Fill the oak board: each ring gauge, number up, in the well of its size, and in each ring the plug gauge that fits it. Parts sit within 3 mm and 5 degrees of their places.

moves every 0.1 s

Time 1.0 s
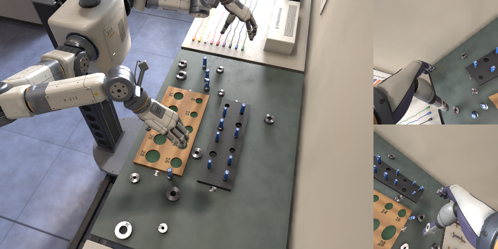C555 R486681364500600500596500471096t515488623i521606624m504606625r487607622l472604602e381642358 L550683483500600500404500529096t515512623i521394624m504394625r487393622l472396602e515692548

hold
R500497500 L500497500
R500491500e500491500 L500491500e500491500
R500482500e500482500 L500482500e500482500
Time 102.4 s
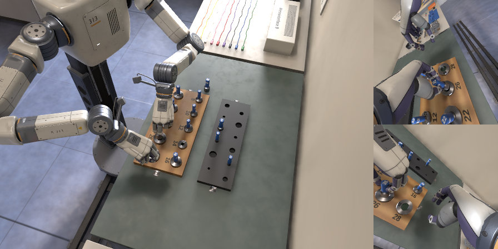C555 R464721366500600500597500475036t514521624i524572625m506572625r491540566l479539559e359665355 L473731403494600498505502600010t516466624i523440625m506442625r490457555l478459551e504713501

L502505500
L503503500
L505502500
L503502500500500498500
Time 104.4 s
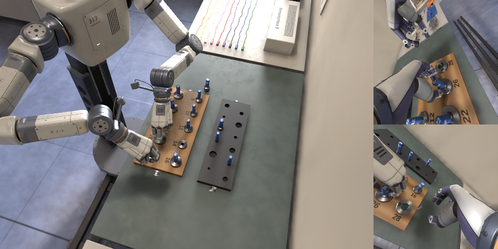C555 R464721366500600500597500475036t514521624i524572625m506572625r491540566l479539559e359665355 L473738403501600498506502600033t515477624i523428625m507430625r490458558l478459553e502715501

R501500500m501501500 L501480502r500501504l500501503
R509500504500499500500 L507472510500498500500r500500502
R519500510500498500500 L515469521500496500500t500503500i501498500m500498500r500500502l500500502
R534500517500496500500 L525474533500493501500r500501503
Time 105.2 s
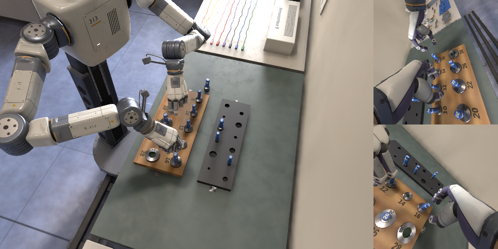C555 R484721376500600500599500483036t514521624i524572625m507573625r491540566l479539559e384669354 L487723422501600498492502600040t515481624i524426625m507426625r490460565l479461559e512710520

R552502527500494499500e556506509 L533496547501490500500
R552503526500494499500 L533499546501491500500
R552503526499493500500 L534500547501491501500
R552505527500493500500 L534502547501491501500
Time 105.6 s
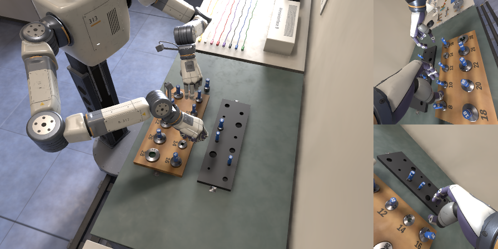C555 R508722389499600500600501494036t514521624i524572625m507573625r491540566l479539559e406671359 L502721444500600499477501597040t515481624i524426625m507425625r490460566l479461559e514706542

R552506527500494499500 L534503547501490500500
R548508525500495499500e546505525 L533505547500490500500
R542510521500495499500e540503524 L533508546500491500500e490470558
R528513514 L531511543501492500500
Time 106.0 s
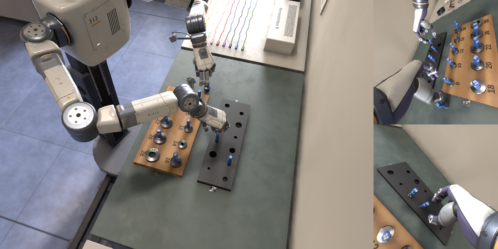C555 R527726399499600500600501502036t514521624i524572625m507573625r491540566l479539559e426673369 L516723463500600499464500593040t515481624i524426625m507425625r490460566l479461559e511697566

R515513507500498499500 L527514537501492500500
R505510501 L517516524
L508517511500498500500
L502511503
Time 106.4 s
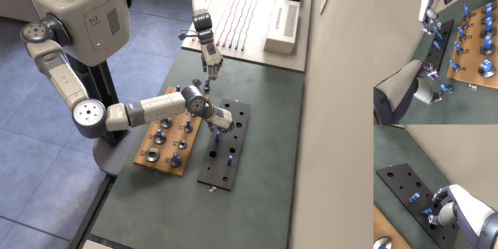C555 R531729401500600500600500504036t514521624i524572625m507573625r491540566l479539559e429675372 L524729474500600500457500590040t515481624i524426625m507425625r490460566l479461559e507689578

hold
L500501500
hold
hold
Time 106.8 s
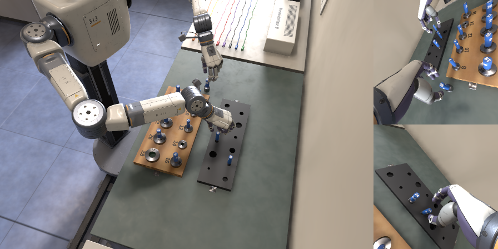C555 R531729401500600500600500504036t514521624i524572625m507573625r491540566l479539559e429675372 L524731474500600500457500590040t515481624i524426625m507425625r490460566l479461559e506689579

R499509500 L500509499
R500518500t501503500i500497500m500496500 L500518499t500496500i500504500m500504500
R500522500t501505500i500498500m499498500 L500522500
R500519500i500496500m500496500 L500519500t500496500m500505500
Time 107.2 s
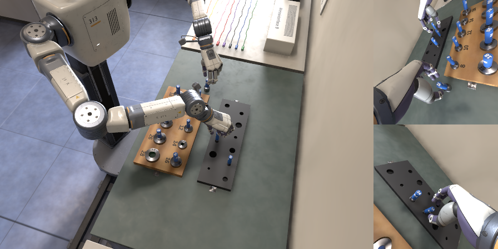C555 R531734401500600500600500504033t515523624i524571625m507571625r491540566l479539559e429678372 L524735474500600500457500590036t515479624i524428625m507427625r490460566l479461559e505691579

R500515501t500505500i500495500m500495500 L500515500t500496500i500504500m500505500
R500511501t500504500i500495500 L500511500m500505500
R500506500t500504500i500495500m500495500 Lt500497500i500503500m500505500
R500502500t500504500i500495500m500495500 Lt500496500i500503500m500505500
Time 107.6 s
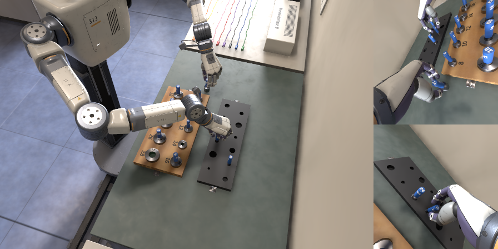C555 R531740401500600500600500504021t515529624i524565625m507565625r491540566l479539559e429680373 L524741474500600500457500590026t515474624i524432625m507434625r490460566l479461559e504693578

Rt500504500i500495500m500495500 Li500503500m500505500
Rt500504500i500495500m500495500 Lt500496500i500503500m500505500
Rt500504500i500495500m500495500 Lt500496500i500503500m500505500
R500500500t500504500i500495500m500495500 Lt500496500i500503500m500505500
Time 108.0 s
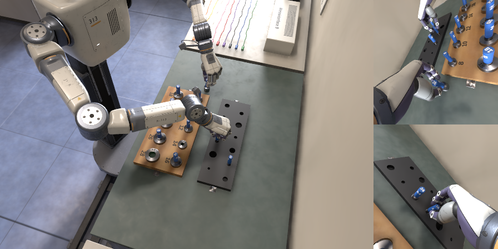C555 R531740401500600500600500504011t515533624i524559625m507560625r491540566l479539559e429680373 L524741474500600500457500590018t515470624i524436625m507440625r490460566l479461559e504693579

Rt499500500i500494500m500499500 Lt500496500i500503500m500505500
Lt500501500i500504501m499500500
Rt500507498i499498499m500497499
Rt502514496i499498498m499494498r499500497l501501498 Li500505500m500499499
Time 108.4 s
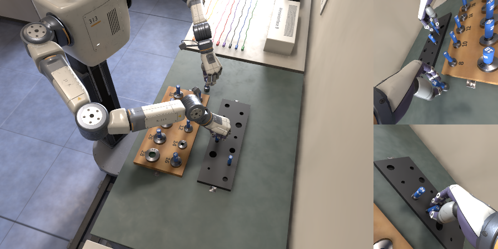C555 R531740401500600500600500504009t515533625i524555626m507558626r491540566l479539559e429680373 L524741474500600500457500590014t515470625i524440626m506441626r490460566l479461559e504693578

Ri499498498 Li499507500
Ri499495498m499494497r500500497l501500497 Lt500498499i499502499m500501499
Rt501510497m500493497r500500497l500500498 Lt500492498i499503498m500504499r500500499l500500499
Rl500500498 Lr500500497l500500497
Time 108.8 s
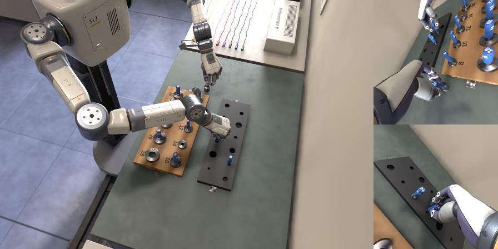C555 R531740401500600500600500504006t516536624i524556625m506558626r490540562l479539557e429681373 L524741474500600500457500590013t515470624i524443626m506442625r490460566l479461559e504693578

Rt501511497i498494498r500500497l500500498 Lt501492499i499503499
R500496500l501501498 Lt501492498i499504499m500504498r500500497l501500497
R500487500r500501497l501501498 Lt501490498i499505499m500505498r500500497l501499498
R496477499t501512496l500501498 Li499506498l501499498
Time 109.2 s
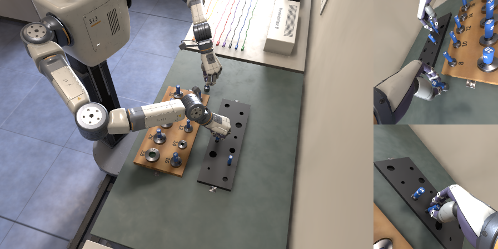C555 R531739401500600500600500504006t515535625i524556625m506557626r490540559l479540554e429680373 L524741474500600500457500590011t515468624i524442626m506442625r490460562l479461556e504693579

R486468498r500501498l500500498e488482486 Lr500500497l500500498
R472467496500501500500i499493498l500501498 Lm499505498l500500498
R459473493500501499500t501513496m500492497r500501499 Li499505498r500499497l500500498
R450484492500501499500t501514495i498492497m500492496l500501499
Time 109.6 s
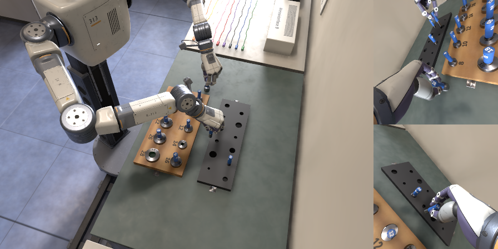C555 R521726399501600500600499503006t515536624i524556626m506558626r490541557l479541551e420674365 L524741474500600500457500590011t515468624i524443625m506443625r490460559l479460553e504693579

R447493491500501499500r499501499
R449502492500501499500m499492496r499501499 Lt501491497r500499498l500499499
R454509493500501500500e457501486
R464514495e467502491
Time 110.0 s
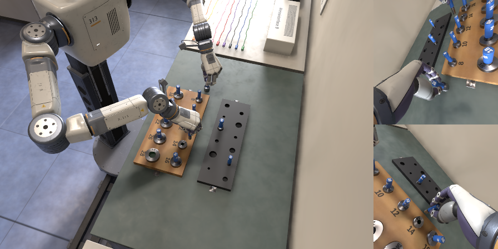C555 R503725396503600500600497502006t515535624i524556625m506557625r490542556l478542551e401674357 L524741474500600500457500590010t515468624i524443625m506443625r490459557l478459552e504693579

R480516497e481504496 Lr499499499l500499499
R493515499500500500500 L500500500
hold
hold
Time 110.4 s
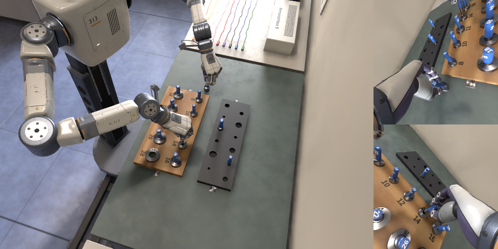C555 R495731395503600500600497501006t515535624i524556625m506557625r490542556l478542551e396675357 L524741474500600500457500590010t515468624i524443625m506443625r490458556l478458551e504693579

hold
R500500500
hold
R501502500
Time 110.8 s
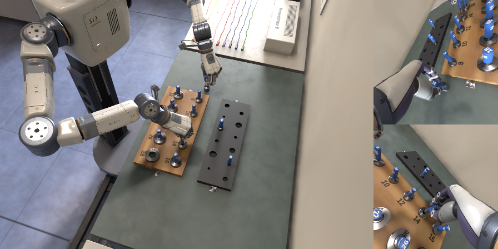C555 R496731395503600500600497501006t515535624i524556625m506557625r490542556l478542551e396675357 L524741474500600500457500590010t515468624i524443625m506443625r490458556l478458551e504693579

R501504500
R500506501
R499506501
R499507500
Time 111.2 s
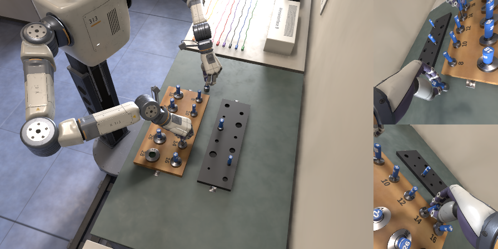C555 R496733395503600500600497501006t515535624i524556625m506557625r490542556l478542551e396677357 L524741474500600500457500590010t515468624i524443625m506443625r490458556l478458551e504693579

R500508500
R500506500
hold
Li499504499r500499500
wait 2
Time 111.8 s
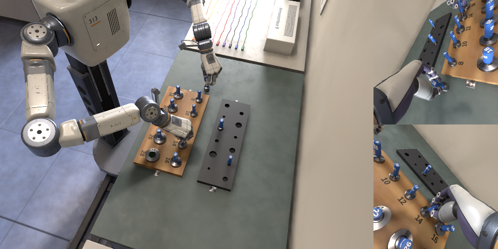C555 R496735395503600500600497501006t515535624i524556625m506557625r490542556l478542551e396678357 L524741474500600500457500590011t515468624i524442625m506443625r490457556l478458551e504693579

R500503500 L500491500
R500507500t500511497i499495498m500494497 L500479500
R500508500t500504499i500498499m500498499 L498465496t500490497m500506497
R500506500t500499500i500501500m500501500 L494456491500501500500t500491497m500505497
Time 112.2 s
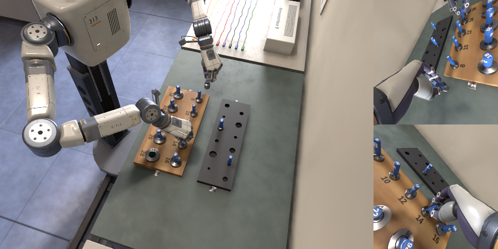C555 R496737395503600500600497501006t515535624i524556625m506557625r490542556l478542551e396679357 L524736474500600500457500590011t515468624i524442626m506443625r490457556l478458551e506691578

Rt500497500i500503500m500503500 L487455480500503500500t500490497i499505498m500506497
Rt500495500i500505500m500505500 L481459470500505500500t500488497i499506498
Rt500487499i500513499m500513499r500500503l501498502 L476470461500506500500t501487497m500507497
R500499499t500490500i500513500m500511500r500499504l501497503 L473480456500507500500t501487496
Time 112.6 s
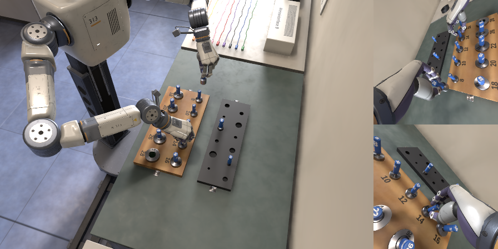C555 R496738395503600500600497501019t515529624i524562625m506564625r490542557l478541551e396679358 L517718463500600500463500593010t515468624i524443625m506443625r490457556l478458551e513695564

R500491499t500494500i500509500m500507500r500498507l501498506 L471490453500508500500
R499481499r500500504l500499505 L470496453499508500500m499508496
R493471494501502500500r500500504 L469499453499508500500
R486467486501504500500r500500502l500500502 L469500453499508500500
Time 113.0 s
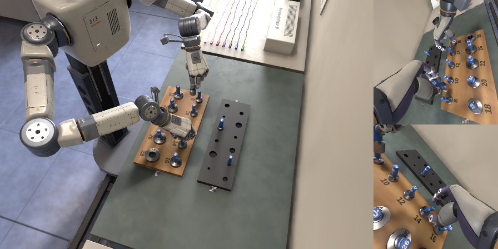C555 R495731394503600500600497500033t515523624i524571625m506571625r490541563l478539557e395676356 L505715444500600499473501596010t515467624i524443625m506443625r490457556l478458551e516703540

R476472475500507500500r500500502e471482492 L469499452499508500500
R468481467500510500500r500500502l500500502e462483493 L469499452499508500500
R463488462500511501500 L469499452499508499500
R462492461500511501500r500499501 L470500453499508499500
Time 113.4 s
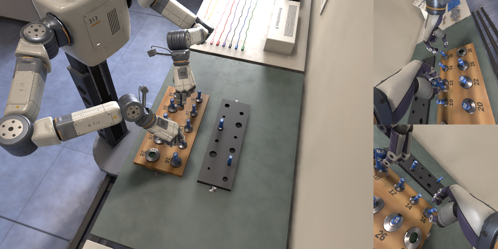C555 R485723384503600500599497489033t515523624i524571625m506571625r490541565l478539559e380670354 L494715426500600499483501599010t515467624i524443625m505443625r490457556l478458551e515706517

R462495461500511501500l501500500 L470500453499508500500
R462497461501512501500 L470500453499508500500
R463498461501512501500 L470500453499508500500
R462499461500511501500 L470502453499508500500
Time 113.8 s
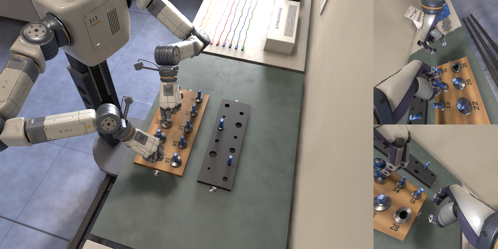C555 R468721366502600500596498471033t515523624i524571625m506571625r490540566l479539560e362666355 L480715404500600498496502600010t515467624i524443625m505443625r490457556l478458551e509705497

R462500461500511501500 L471508455499508500500
R463500461500511501500 L473515457499507500500
R466500464500511501500 L478525465499506500500
R470500468500509501500 L483531474499504500500
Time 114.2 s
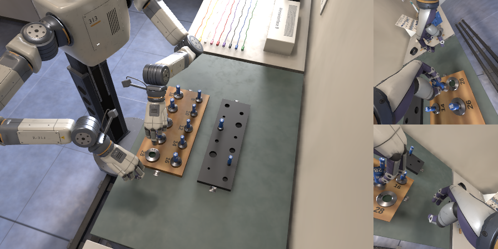C555 R453721350501600500590499457033t515523624i524571625m506571625r490540566l479539560e348663359 L469721387500600498506502600010t515467624i524443625m505443625r490457556l478458551e501704483

R477500477500507501500 L491529486499502500500
R484499484500505501500 L497522495
R492499492 L501512500
L501505501
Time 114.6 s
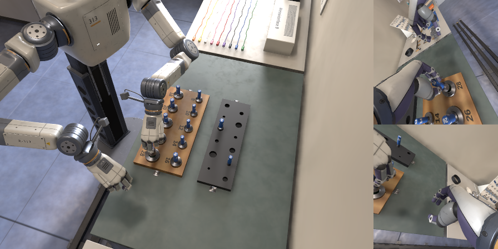C555 R445720342500600500587500450033t515523624i524571625m506571625r490540566l479539560e342661361 L467731383500600497508503600010t515467624i524443625m505443625r490457556l478458551e497707482

hold
hold
hold
L500500500500500504500
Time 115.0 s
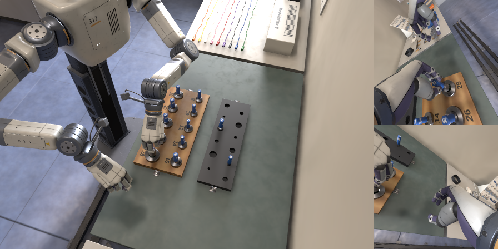C555 R445721342500600500587500450033t515523624i524571625m506571625r490540566l479539560e342661361 L467731383500600497508503600010t515467624i524443625m505443625r490457556l478458551e497707482

L500501500500500508500
L502502500500500510500
L504503499500500508500
L503504500
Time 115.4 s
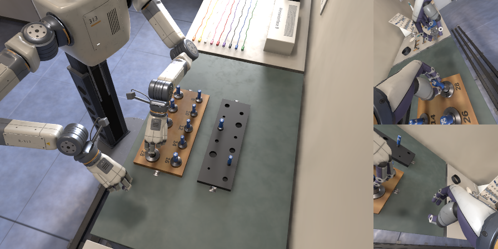C555 R445721342500600500587500450033t515523624i524571625m506571625r490540566l479539560e342661361 L467732383488599497508504600010t515467624i524443625m505443625r490457556l478458551e497709484

L501505500500500502500
R500500500 L503503500
L506502499
L503501499500500497500
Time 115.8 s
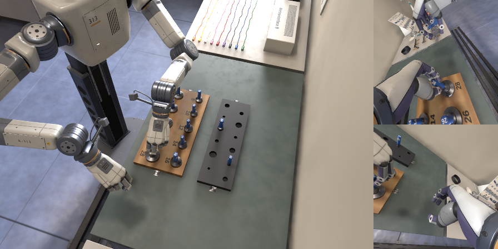C555 R445721342500600500587500450033t515523624i524571625m506571625r490540566l479539560e342661361 L468733383487599497508504600009t515467624i524443625m505443625r490457556l478458551e497709485

L498502500500500495500
L493503501499500493500
L492505501499500493500e500499498
L494503500500500495500
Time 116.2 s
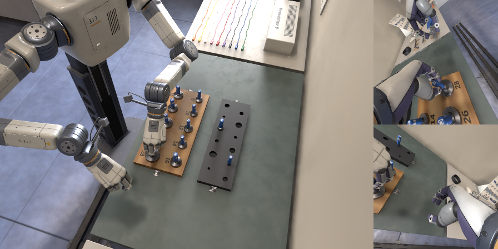C555 R445721342500600500587500450033t515523624i524571625m506571625r490540566l479539560e342661361 L466735383496600497508504600009t515467624i524443625m505443625r490457556l478458551e497709484

L498500500
hold
hold
Rt500494500i500506500m500506500 L500503500
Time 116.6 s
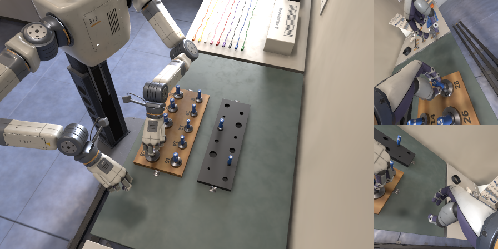C555 R446721342500600500587500450033t515523624i524571625m506571625r490540566l479539560e342661361 L466735383497600497508503600009t515467624i524443625m505443625r490457556l478458551e497709484

Rt500482500i500518500m500518500 L500506500t500491498i499505499m500506497
Rt500471500i500528500m500525501 L500507500t500497499i500502499m500502499
Rt500471498i499524500m500528500 L500505500t500501500i500499500m500499500
Rm500519499 L500503500t500503500i500496500m500497500
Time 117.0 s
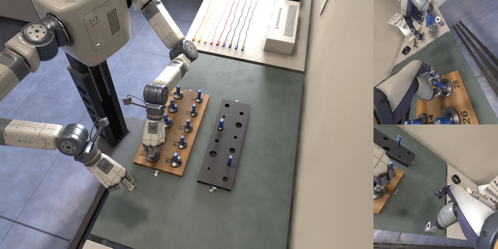C555 R446721342500600500587500450093t515492624i524601626m506601626r490540566l479539560e342661361 L466738383497600497508503600012t515469624i525442626m505442625r490457556l478458551e497710484

Ri500506499 Lt500504500i500494500m500495500
Ri500504499 Lt500512500i499485500m500486500r500502503l500502504
L500498500t500509500i499488500r500503504l500501503
L500490500t500505500m501492500r500502507l501502506
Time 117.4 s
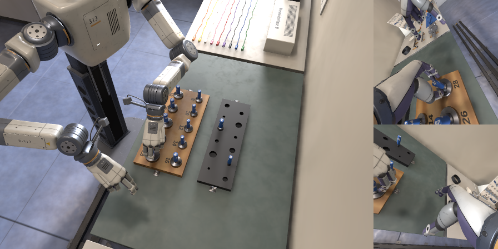C555 R446721342500600500587500450096t515488623i523606624m506606625r490540566l479539560e342661361 L466737383497600497508503600035t515479624i524428626m506429625r490459559l478459554e496710484

L501478501l501500503
L502465508r500501503l500500503
L505457518500499500500t500505500i500495500m500495500r500500502l500500502
L510461533501498499500t500517500i500483500m500483500r500500502
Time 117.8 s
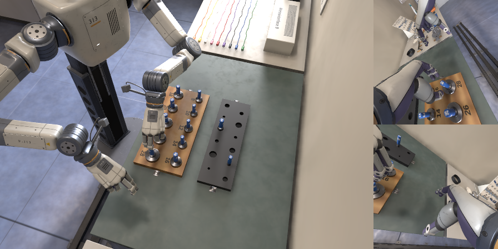C555 R445721342500600500587500450096t515488623i523606624m506606625r490540566l479539560e342661361 L468723387497600497507504600041t515481624i523424626m506425625r490460564l478460558e500706484

L515471546501498499500t500528500i500473500m500475501r500500502
L517481554501498499500t501524500i500476499m500472500l501500501
L518489557502497499500t501517499r500500501
L518495558t500508498i500493498l500501501
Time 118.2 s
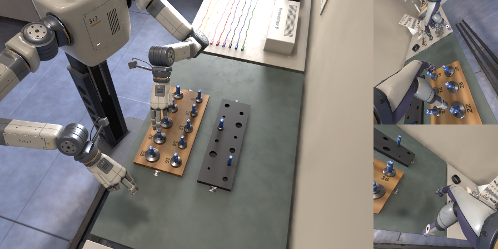C555 R446721342500600500587500450096t515488623i523606624m506606625r490540566l479539560e342661361 L474716409499600497504503600096t515510624i524398625m506395625r490460566l479460559e509706498

L517499557502497500500i500496499l500501501
L516501554502497500500
L515501549502498499500
L512501538502499499500
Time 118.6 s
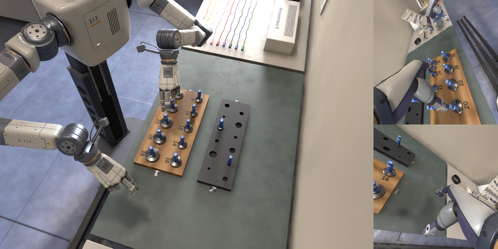C555 R446720342500600500587500450096t515488623i523606624m506606625r490540566l479539560e342661361 L481715430500600499500501600096t515512623i524394624m506394625r490460566l478461560e514707517

L508501527502499500500
L504501513
hold
hold
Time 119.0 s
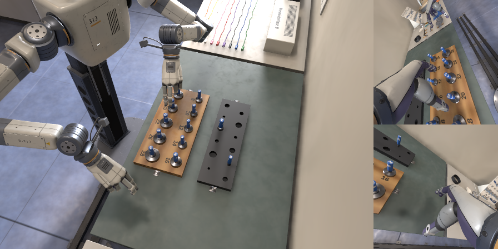C555 R445721342500600500587500450096t515488623i523606624m506606625r490540566l479539560e342661361 L482715435500600500500500600096t515512623i524394624m506394625r490460566l478461560e515707525

L500500500
hold
hold
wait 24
L508500507500497500500
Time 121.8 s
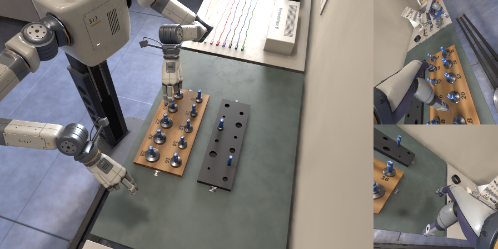C555 R446721342500600500587500450096t515488623i523606624m506606625r490540566l479539560e342661361 L482715435500600500500500600096t515512623i524394624m506394625r490460566l478461560e515707524

L517500514500495500500
L529501524500492500500
L538500532500489500500
L543500537500487500500
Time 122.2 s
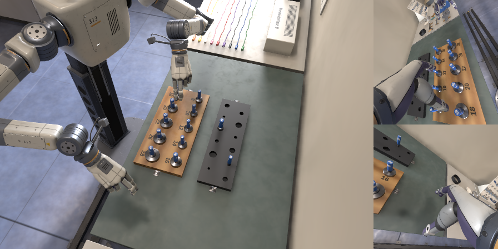C555 R446721342500600500587500450096t515488623i523606624m506606625r490540566l479539560e342661361 L493716444500600500489500599096t515512623i524394624m506394625r490460566l478461560e516704538

L544500538500487500500
L544500538500487500500
L545500537500487500500e494474553
L542500535500487500500
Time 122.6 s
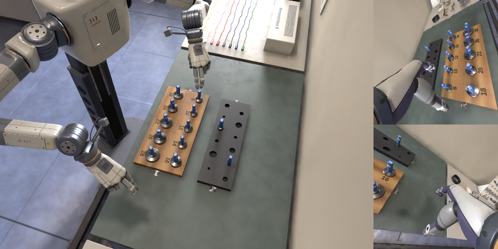C555 R446721342500600500587500450096t515488623i523606624m506606625r490540566l479539560e342661361 L511716460500600500470500596096t515512623i524394624m506394625r490460566l478461560e514696560

L538500532500489500500
L529500525501491500500
L520500516501494499500
L510500508500497499500
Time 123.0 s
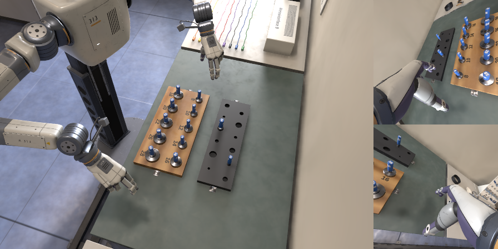C555 R446720342500600500587500450096t515488623i523606624m506606625r490540566l479539560e342661361 L523715470500600500458500591096t515512623i524394624m506394625r490460566l478461560e511688573

hold
hold
hold
hold
